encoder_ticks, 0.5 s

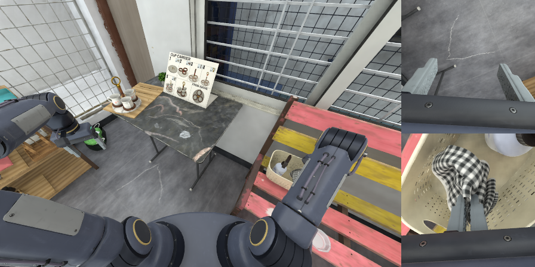R joints 33 53 -33 67 18 50 19, 405 -617 154, 0 0 -100, 99 17 0, 5. L joints 35 7 8 90 -20 75 2, 372 456 437, 0 0 -100, -42 91 0, 84. Torso joints 356. Base. Head 0 48. Camera 51 -1 898, 67 0 -75, 0 -100 0
2422,2647,1667,2813,2255,2613,2266,5,2442,2128,2139,3071,1825,2898,2071,84,356,0,0,2048,2047,2595

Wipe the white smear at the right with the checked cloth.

2344,2516,1626,2835,2199,2728,2296,4,2442,2128,2139,3071,1825,2898,2071,84,356,0,0,2048,2048,2595
